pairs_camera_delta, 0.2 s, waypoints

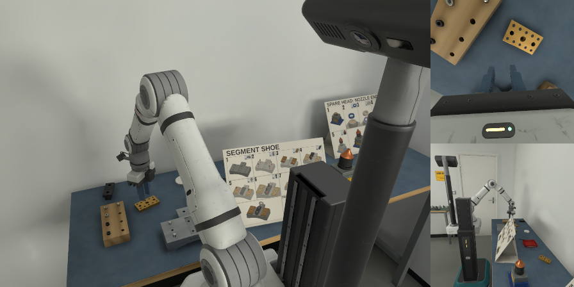R -267 193 1110, 1 88 48, 36 -45 82, 28. Base. Camera 806, 0 -88 -47

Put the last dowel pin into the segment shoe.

position x=-59 y=-7 z=+11 rotation rx=+0.3 ry=-15.4 rz=-8.0 | base forward=+1 left=+0 turn_left=+0.0
